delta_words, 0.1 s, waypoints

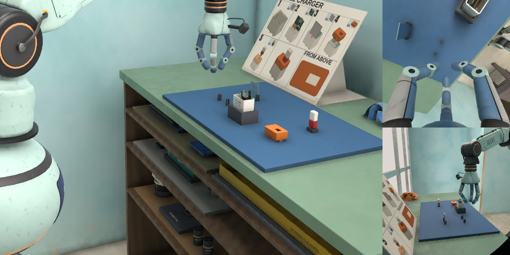R 72 421 1568, 1 100 0, -90 1 -44, 26, tips 0 -21 147, 18 10 147, -18 11 147. Base. Camera 545, 1 36 93, 100 -2 0

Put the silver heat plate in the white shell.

R tipaway 0 close 1i499500500m500500500 B537505500
